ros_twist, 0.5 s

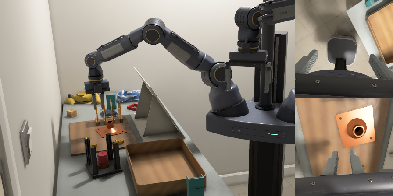R 233 -719 155, -1 0 -100, -65 76 1, 24. L 446 2 354, 0 0 -100, 0 -100 0, 110. Base. Camera 1642 215 700, -86 -41 -30, -42 91 -6

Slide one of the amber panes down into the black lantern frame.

right_twist: {linear: {x: -0.199, y: -0.159, z: 0.001}, angular: {x: 0.00, y: -0.01, z: -0.10}}
right_gripper: {position: 0.024}
left_twist: {linear: {x: 0.000, y: 0.000, z: 0.000}, angular: {x: 0.00, y: 0.00, z: 0.00}}
left_gripper: {position: 0.110}
cmd_vel: {linear: {x: 0.000, y: 0.000}, angular: {z: 0.000}}
